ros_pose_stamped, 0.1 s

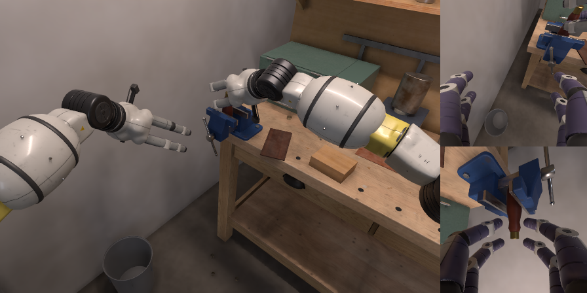R 1125 42 194, 81 22 -54, -27 96 0, 52, tips 29 -40 234, 29 38 234, -29 38 234, -29 -38 234. L 1025 322 112, 63 -37 -68, -50 -86 0, 202, tips 30 116 235, 29 -117 235, -29 -117 235, -29 117 235. Camera 181 233 708, 77 -14 -62, -15 -99 3
right_pose: {position: {x: 1.1247, y: 0.0425, z: 0.1941}, orientation: {x: -0.117, y: 0.870, z: 0.065, w: 0.474}}
right_gripper: {position: 0.0518}
right_thumb: {thumb_x: 0.0295, thumb_y: -0.0396, thumb_z: 0.2343}
right_index: {index_x: 0.0295, index_y: 0.0378, index_z: 0.2339}
right_middle: {middle_x: -0.0295, middle_y: 0.0378, middle_z: 0.2339}
right_ring: {ring_x: -0.0295, ring_y: -0.0383, ring_z: 0.2338}
left_pose: {position: {x: 1.0254, y: 0.3219, z: 0.1117}, orientation: {x: 0.886, y: -0.239, z: 0.384, w: 0.104}}
left_gripper: {position: 0.2017}
left_thumb: {thumb_x: 0.0296, thumb_y: 0.1160, thumb_z: 0.2349}
left_index: {index_x: 0.0295, index_y: -0.1168, index_z: 0.2345}
left_middle: {middle_x: -0.0295, middle_y: -0.1168, middle_z: 0.2345}
left_ring: {ring_x: -0.0295, ring_y: 0.1168, ring_z: 0.2345}

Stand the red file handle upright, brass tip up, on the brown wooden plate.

right_pose: {position: {x: 1.1268, y: 0.0430, z: 0.1943}, orientation: {x: -0.116, y: 0.868, z: 0.063, w: 0.479}}
right_gripper: {position: 0.0317}
right_thumb: {thumb_x: 0.0295, thumb_y: -0.0289, thumb_z: 0.2350}
right_index: {index_x: 0.0295, index_y: 0.0283, index_z: 0.2349}
right_middle: {middle_x: -0.0295, middle_y: 0.0283, middle_z: 0.2349}
right_ring: {ring_x: -0.0295, ring_y: -0.0284, ring_z: 0.2349}
left_pose: {position: {x: 1.0249, y: 0.3218, z: 0.1123}, orientation: {x: 0.885, y: -0.239, z: 0.385, w: 0.104}}
left_thumb: {thumb_x: 0.0296, thumb_y: 0.1163, thumb_z: 0.2348}
